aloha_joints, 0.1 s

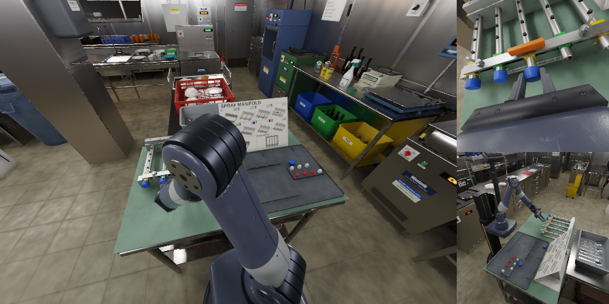R joints -47 34 108 -92 34 127, 477 266 71, 77 0 -64, 0 -100 0, 31. Torso joints 526. Base. Camera 21 137 656, 70 -16 -69, -22 -98 0
[-0.822, 0.598, 1.888, -1.612, 0.596, 2.222, 0.28, 0.526, 0.000, 0.000, 0.000]

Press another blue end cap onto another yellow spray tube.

[-0.818, 0.610, 1.890, -1.637, 0.594, 2.248, 0.00, 0.526, 0.000, 0.000, 0.000]
